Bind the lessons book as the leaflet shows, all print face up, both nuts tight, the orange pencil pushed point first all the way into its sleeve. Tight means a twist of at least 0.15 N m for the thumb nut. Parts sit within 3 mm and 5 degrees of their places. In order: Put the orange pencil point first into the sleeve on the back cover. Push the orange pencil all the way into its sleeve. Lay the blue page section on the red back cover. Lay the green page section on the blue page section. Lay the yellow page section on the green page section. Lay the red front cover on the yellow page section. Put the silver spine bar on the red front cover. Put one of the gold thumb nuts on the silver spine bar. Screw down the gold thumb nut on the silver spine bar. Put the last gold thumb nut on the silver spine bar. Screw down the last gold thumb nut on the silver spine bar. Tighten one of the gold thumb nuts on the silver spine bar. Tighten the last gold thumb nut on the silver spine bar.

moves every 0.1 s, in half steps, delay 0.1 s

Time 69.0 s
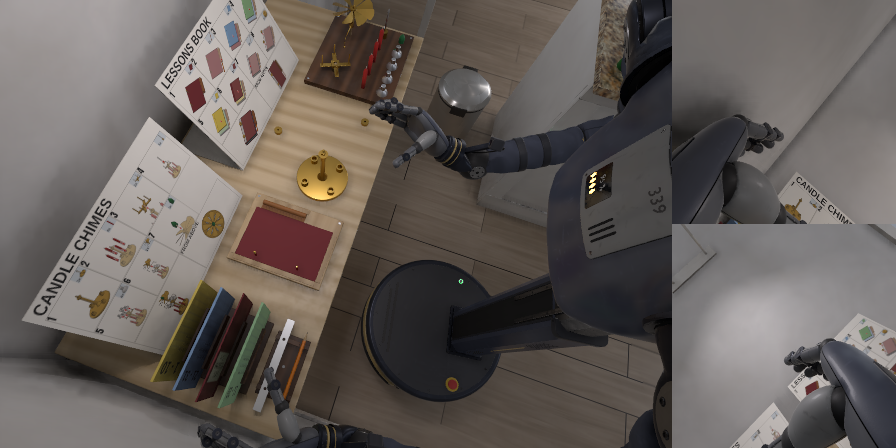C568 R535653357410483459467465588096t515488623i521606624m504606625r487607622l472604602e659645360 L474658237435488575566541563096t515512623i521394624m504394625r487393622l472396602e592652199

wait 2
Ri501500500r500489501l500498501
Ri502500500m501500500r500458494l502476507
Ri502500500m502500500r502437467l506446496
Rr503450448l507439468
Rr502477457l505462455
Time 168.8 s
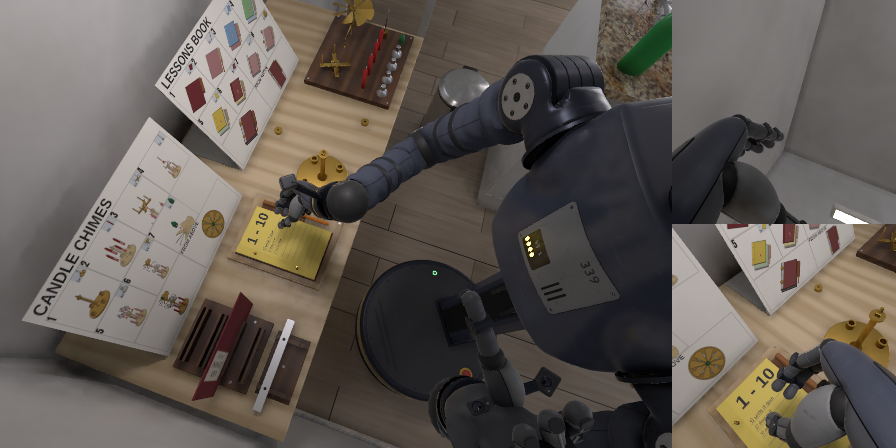C568 R481686322447579469484527595020t515529624i524565625m506565625r490540566l479539560e559678365 L537571252470430565489570570096t515512623i521394624m504394625r487393622l472396602e591683218

R474486433514464509500e459488491
R474486433513466508500e456488487
R472486434513466508500e458488483
R471484432513466508500e459488481
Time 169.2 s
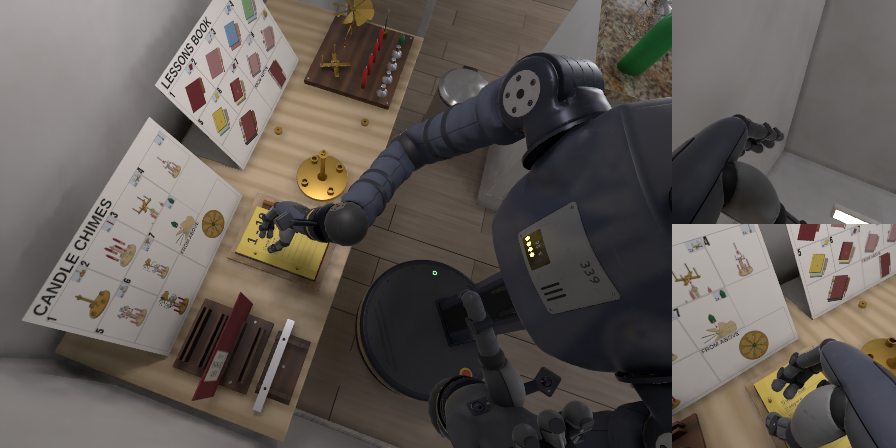C568 R475683307451580464458515590020t515529624i524565625m506565625r490540566l479539560e550675362 L537571252470430565489570570096t515512623i521394624m504394625r487393622l472396602e591684219

R472484431515466507500e459486478
R471484430515466507500e459484478
R471484430513464508500
R472486427513464508500
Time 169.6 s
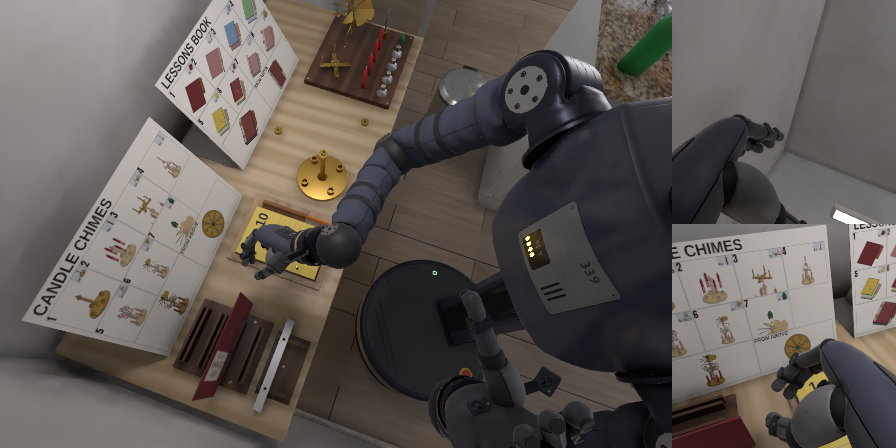C568 R469680292457581461436503577020t515529624i524565625m506565625r490540566l479539560e541672357 L537571252470430565489570570096t515512623i521394624m504394625r487393622l472396602e591683219

R472490424513466508500
R470492421513466508500
R469496419513466508500e461478467
R467504417513468508500e463476465
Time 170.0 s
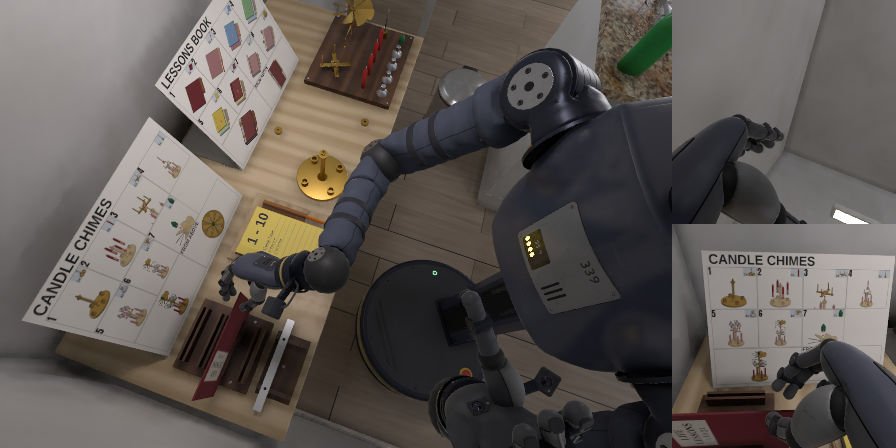C568 R463679275463583460419492558020t515529624i524565625m506565625r490540566l479539560e533668349 L537571252470430565489570570096t515512623i521394624m504394625r487393622l472396602e591683219

R470512421513470508500e470480462
R476514436509476506500e479486468
R483510453505482504500
R492504476504490502500
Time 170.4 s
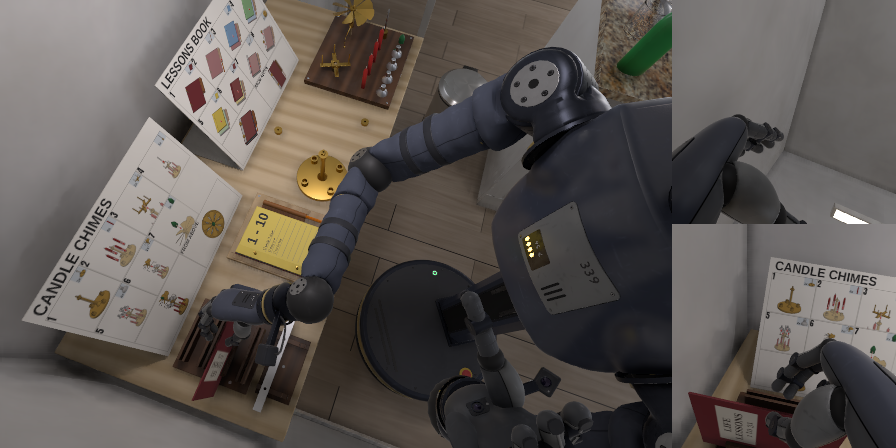C568 R457681261466585460410484541020t515529624i524565625m506565625r490540566l479539560e527664342 L537571252470430565489570570096t515512623i521394624m504394625r487393622l472396602e591683219

hold
hold
hold
R495510504498500497500
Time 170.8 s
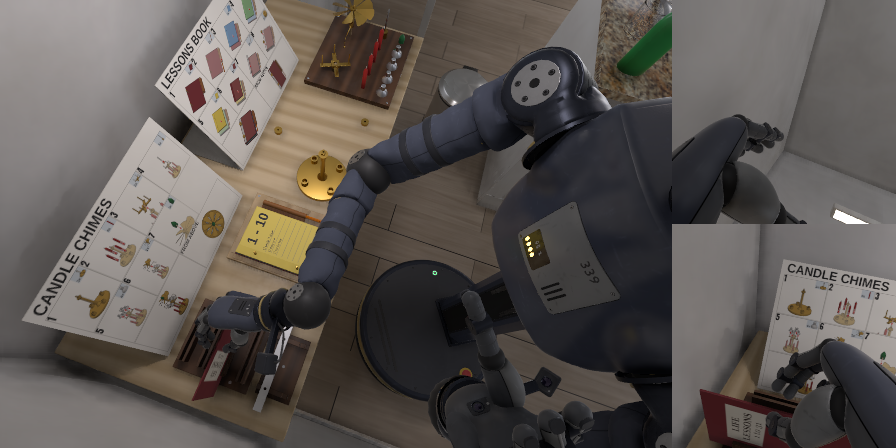C568 R457681260467585460410483540020t515529624i524565625m506565625r490540566l479539560e527664342 L537571252470430565489570570096t515512623i521394624m504394625r487393622l472396602e591683218

R489520505
R489532508498500497500
R492538506498500497500
R497536502
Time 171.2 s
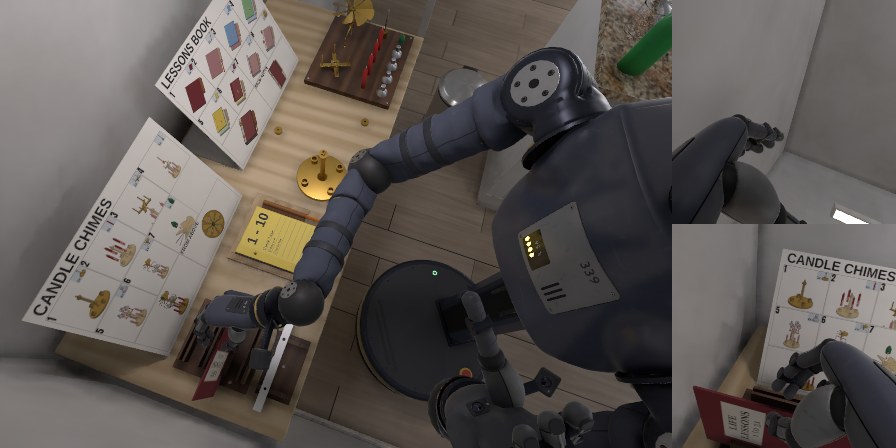C568 R455687261469586459409486540020t515529624i524565625m506565625r490540566l479539560e528665343 L537571252470430565489570570096t515512623i521394624m504394625r487393622l472396602e591683218

R499530498t500503500i500496500m500496500
R500518497t500504500
R502506499i500495500m500496500
Rt500503500i500495500m500495500
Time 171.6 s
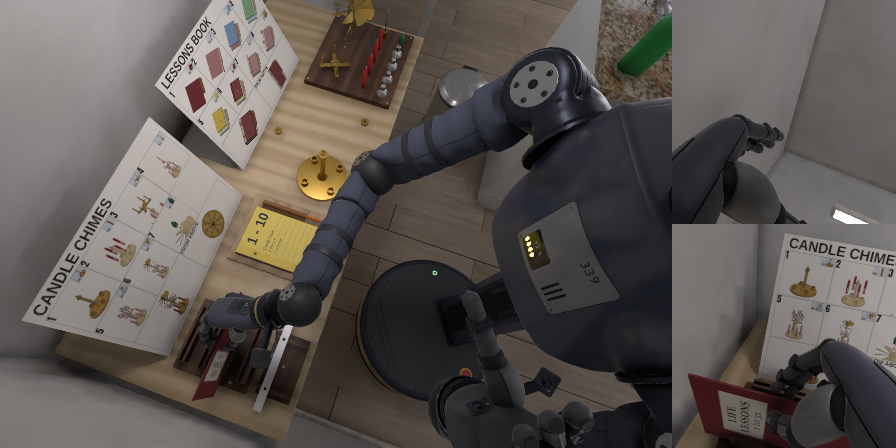C568 R455692261469586458409487540013t515533624i524561625m506561625r490540566l479539560e530666342 L537571252470430565489570570096t515512623i521394624m504394625r487393622l472396602e591683218

R501498502t500503500i500495500
Rt500503500i500495500m500495500
R503500500t500503500i500495500m500495500
R502502499499502498500t500503500i500495500m500495500
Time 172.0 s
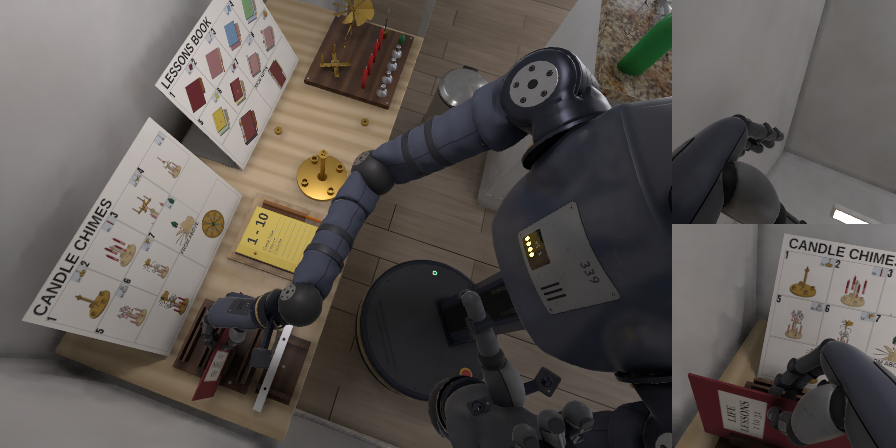C568 R455691261469586458409487540004t515536624i524555626m506555625r490540566l479539560e530666343 L537571252470430565489570570096t515512623i521394624m504394625r487393622l472396602e591683218

Rt500503500i500495500m500495500
R500500500500500500500t499500500i500498500m500499500
Rt501514495i498493496m500494496r500500499l500500498
R500498500t503528487i496487493m499488492r500500497
